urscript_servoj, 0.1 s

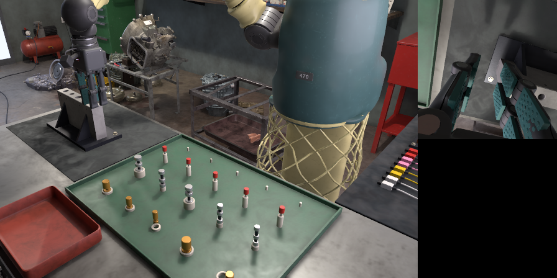R joints 149 29 5 97 -34 -55 19, 745 -425 163, 0 0 -100, -16 -99 0, 30. Torso joints 582. Camera 1323 344 522, -74 -48 -48, -55 84 0
servoj([2.5942, 0.5121, 0.0885, 1.7003, -0.6013, -0.9625, 0.3372])
rq_move(186)
set_torso([0.582])

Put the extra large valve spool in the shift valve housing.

servoj([2.5485, 0.4563, 0.1383, 1.6982, -0.5744, -0.9370, 0.3880])
